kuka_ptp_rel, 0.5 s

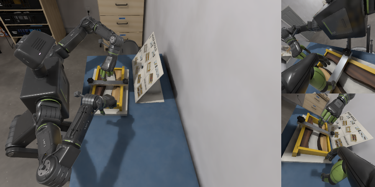R joints 144 73 -118 138 109 -60 15, 320 -180 126, 0 0 -100, 65 76 0, 49, tips 15 15 125, 24 79 125, 7 79 125, -10 40 66, -21 39 59. L joints 115 34 -97 98 146 -80 -69, 354 58 148, -1 0 -100, 65 76 -1, 54, tips 15 -12 124, 24 -81 126, 6 -82 125, -10 -41 66, -21 -39 60. Torso joints 281. Base. Camera 334 -766 946, 18 61 -77, 97 -24 4

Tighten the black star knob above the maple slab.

L: PTP_REL {A1 1.58, A2 1.32, A3 -2.59, A4 -1.00, A5 -4.55, A6 9.46, A7 14.25}
L: GRIP(53.8)
